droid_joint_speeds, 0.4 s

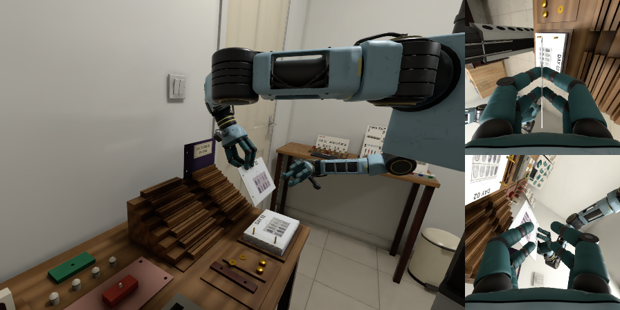R joints 22 12 -41 65 123 -78 -140, 388 69 176, -28 96 9, -52 -23 82, 24, tips 19 -20 131, 19 20 131, -19 20 131, -19 -20 131. L joints 83 50 -97 80 -64 98 54, 423 251 224, -52 -25 -82, 74 35 -58, 0, tips 18 4 130, 19 -6 130, -19 -6 130, -19 5 130. Torso joints 812. Base. Camera -101 684 454, 78 -56 -28, -56 -83 8

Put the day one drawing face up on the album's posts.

[0.01, -0.01, 0.00, -0.02, 0.00, -0.01, -0.01, 0.79, 0.000, 0.000, 0.000, 0.000, 0.000, 0.000, 0.000, 0.000, 0.000, 0.000, 0.000, 0.000, -0.22, -0.05, 0.00, -0.09, 0.31, 0.16, -0.04, 0.99, 0.000, 0.000, 0.000, 0.000, 0.000, 0.000, 0.000, 0.000, 0.000, 0.000, 0.000, 0.000, 0.000, 0.000, 0.000, 0.000]
